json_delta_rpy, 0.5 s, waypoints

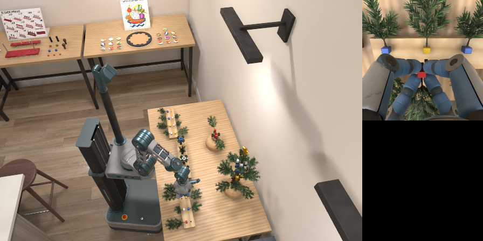R 436 -210 89, 1 -1 -100, -49 -87 0, 13, tips 0 -16 157, 15 0 157, 0 16 157, -17 0 157. Base. Camera 499 -900 1665, -6 63 -77, 100 9 -1

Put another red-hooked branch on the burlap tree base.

{"arm": {"position": {"x": 48.3, "y": 117.8, "z": 55.8}, "rotation": {"roll": 0.1, "pitch": 0.3, "yaw": 0.1}, "grip": 0.00, "thumb": {"thumb_x": 0.0, "thumb_y": 9.7, "thumb_z": -4.8}, "index": {"index_x": -14.8, "index_y": 0.0, "index_z": -8.1}, "middle": {"middle_x": 0.0, "middle_y": -16.2, "middle_z": -8.5}, "ring": {"ring_x": 15.1, "ring_y": 0.0, "ring_z": -7.5}}, "base": {"forward": 0.1, "left": 0.0, "turn_left": 0.0}}
